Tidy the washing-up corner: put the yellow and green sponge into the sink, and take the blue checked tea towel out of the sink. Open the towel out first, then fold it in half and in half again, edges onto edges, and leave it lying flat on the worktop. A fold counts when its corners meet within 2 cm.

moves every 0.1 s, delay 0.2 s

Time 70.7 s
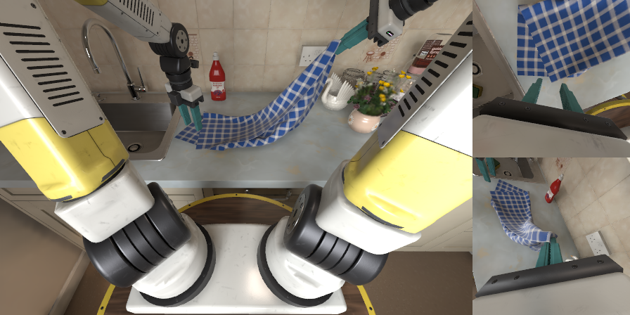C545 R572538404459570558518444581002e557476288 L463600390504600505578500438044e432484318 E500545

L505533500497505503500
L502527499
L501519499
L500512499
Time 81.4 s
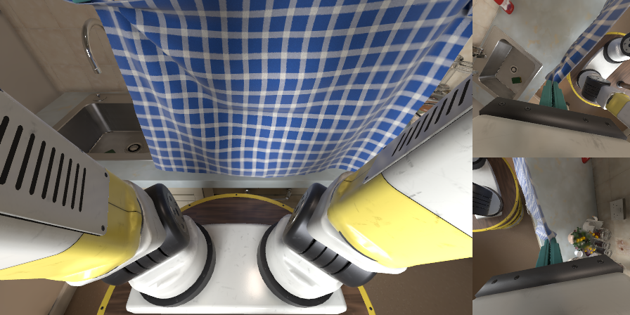C545 R593504340491594533502467594002e541476264 L444504341503598517542514410003e464479256 E500545

hold
hold
hold
hold
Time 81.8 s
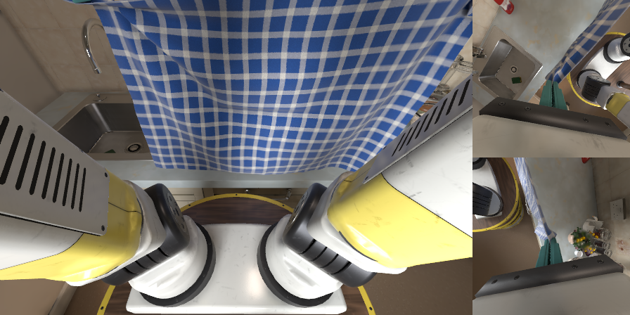C545 R593504340491594533502467594002e541476264 L444504341503598517542514410003e464479256 E500545

hold
hold
hold
hold
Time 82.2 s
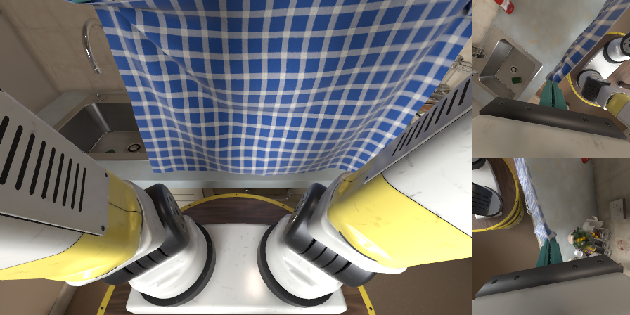C545 R593504340491594533502467594002e541476264 L444504341503598517542514410003e464479256 E500545

hold
hold
hold
hold
